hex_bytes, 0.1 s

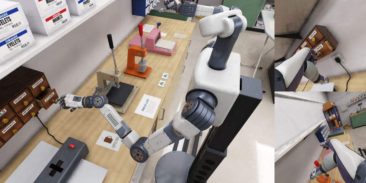R 163 423 1193, -82 39 42, 39 -15 91, 96, tips 15 -12 123, 21 106 124, 4 106 125, -13 107 122, -28 104 102. L -401 751 640, -70 71 3, 71 70 -3, 55, tips 15 1 124, 15 -94 125, 6 -44 74, -10 -40 66, -22 -39 60. Base. Camera 1043, 0 71 71, 100 0 0

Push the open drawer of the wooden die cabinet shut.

8008008008008008000008008008008008008008008008008008008008008008008177CB82E8008008006C2800800800800800800800800800800800800800800800800800800
